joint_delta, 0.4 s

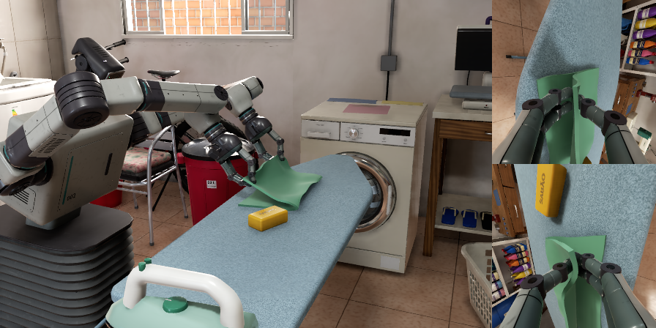R joints 148 6 -110 87 -90 69 79, 655 94 946, 62 3 -78, -78 -3 -62, 0, tips 0 -7 145, 12 1 146, -12 8 147. L joints 137 76 -97 114 -102 74 41, 648 333 945, 62 1 -78, 78 3 62, 0, tips 0 7 146, 12 -9 148, -12 -8 147. Torso joints 86. Camera 1205 -1122 1399, -40 87 -29, 91 41 -2

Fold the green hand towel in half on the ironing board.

R538499567404600604391501t500533477i500476485m500472484 L574441547396606631429500t500464475i500530483m500528483
